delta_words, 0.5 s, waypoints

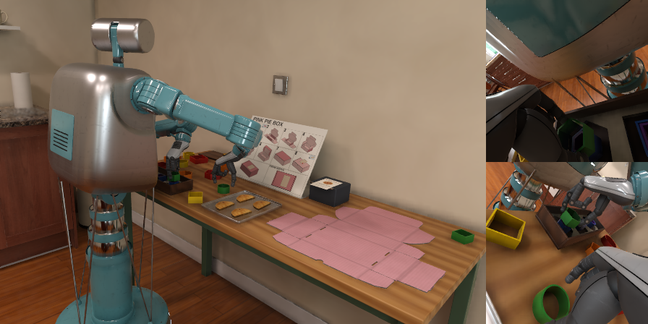R -58 519 1504, 0 100 0, -91 0 42, 43, tips 15 7 124, 15 87 126, 7 43 74. L -265 498 1515, -1 100 0, 24 0 97, 28, tips 15 -16 124, 15 -74 125, 6 -45 63. Base. Camera 562, 1 28 96, 100 -4 0

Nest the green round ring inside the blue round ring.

R down 12 open 1t500500500i500500500m500500499 L right 1 down 13 away 1 close 15t501487498i501513498m500500500 B500500500
